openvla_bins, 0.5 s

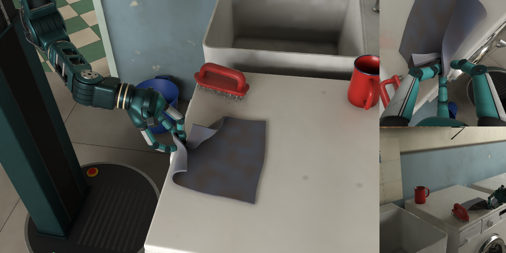R -29 25 1077, 63 60 50, -77 38 51, 14, tips 0 -10 152, 24 14 153, -8 5 150. Camera 807, -7 -71 -70

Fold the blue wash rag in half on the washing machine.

122 130 132 127 144 125 0 128 128 128 128 128 128 128 128 128
